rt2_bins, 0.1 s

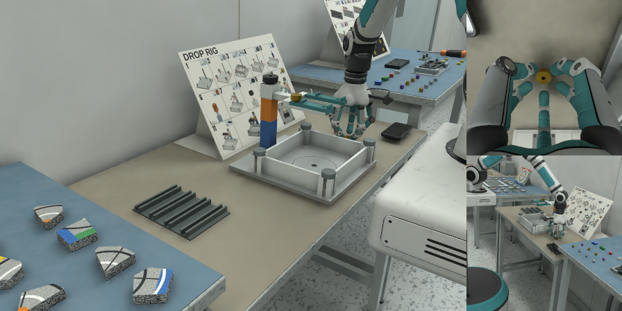R 456 -430 31, 0 0 -100, 83 57 0, 39, tips 0 -28 146, 27 -8 146, 16 22 146, -16 22 146, -26 -9 147. Base. Camera 36 642 471, 56 -71 -42, -79 -62 0

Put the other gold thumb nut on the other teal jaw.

0 128 128 126 128 128 128 191 128 128 128 128 128 128 128 128 128 128 128 128 128 128 128 128 128 128
